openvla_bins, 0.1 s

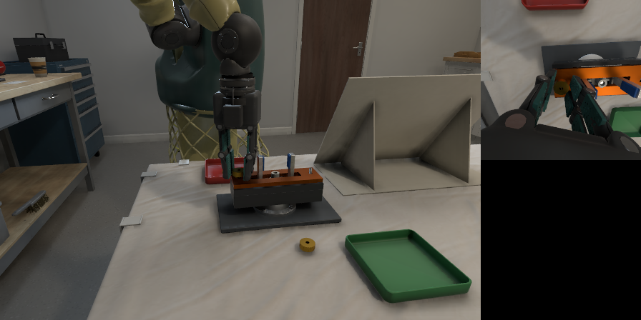R -3 13 575, 1 93 37, 98 6 -19, 28. Base. Camera 334, -1 -93 -37

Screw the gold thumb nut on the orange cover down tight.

127 128 128 128 91 113 63 128 128 128
